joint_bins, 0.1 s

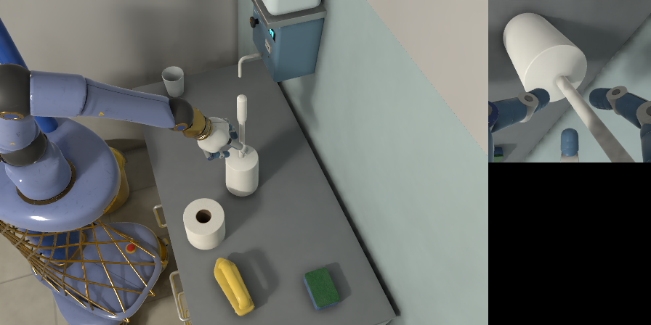R joints 21 26 56 115 -18 20 -14, 497 283 208, 31 45 -84, 47 69 55, 43, tips 0 -30 146, 25 15 146, -25 15 147. Torso joints 595. Camera 831 -326 1161, -25 50 -83, 89 45 0

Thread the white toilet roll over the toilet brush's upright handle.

150 126 143 138 131 127 120 96 128 127 128 128 128 128 127 128 128 128
